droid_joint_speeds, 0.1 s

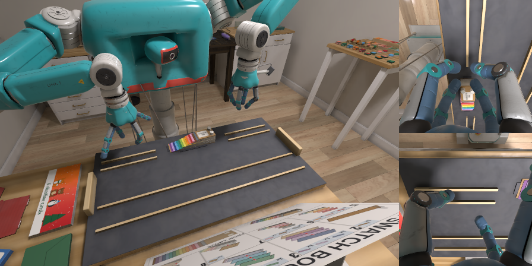R joints 66 46 -64 124 79 -96 44, 344 -143 103, 0 0 -100, 71 71 0, 45, tips 0 -29 123, 96 0 108, 0 29 123, -96 0 108. L joints 122 65 -126 131 -77 51 118, 341 240 146, 0 0 -100, 71 71 0, 24, tips 0 19 123, 18 0 123, 0 -19 123, -19 0 123. Torso joints 478. Base. Camera 825 -70 495, -72 23 -65, 31 95 -1

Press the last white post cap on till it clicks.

[0.01, -0.02, 0.00, 0.00, 0.00, -0.01, 0.02, 0.64, 0.000, 0.000, 0.000, 0.000, 0.000, 0.000, 0.000, 0.000, 0.000, 0.000, 0.000, 0.000, -0.34, -0.94, 0.27, -0.39, -0.15, -0.27, 0.65, 0.81, 0.000, 0.000, 0.000, 0.000, 0.000, 0.000, 0.000, 0.000, 0.000, 0.000, 0.000, 0.000, 0.000, 0.000, 0.000, 0.00]
